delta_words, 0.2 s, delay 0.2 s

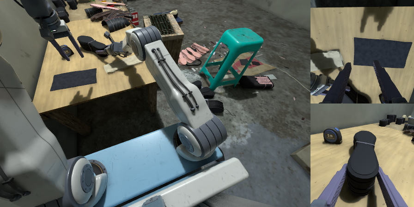R -357 443 708, -81 33 49, 52 0 86, 60. L -372 322 463, -5 99 11, -91 0 -42, 50. Camera 899, 0 84 54, 100 0 0

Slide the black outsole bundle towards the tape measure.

R right 85 up 1 near 4 cw 8 close 10 L right 0 tipaway 0
